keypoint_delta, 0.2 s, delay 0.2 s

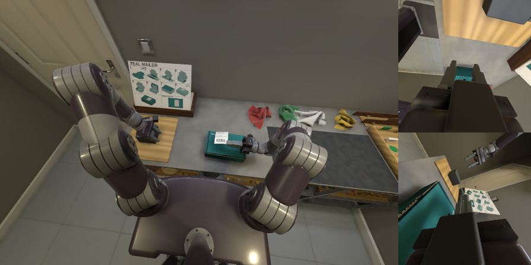R 165 695 363, -99 0 16, 2 -99 14, 0. L -232 658 387, 38 92 3, 10 -8 99, 40. Base. Head 6 58. Camera 855, 0 85 53, 100 0 0

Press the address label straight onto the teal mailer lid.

R499500501501505499501496500 L499501501501499500501499500 B500464500
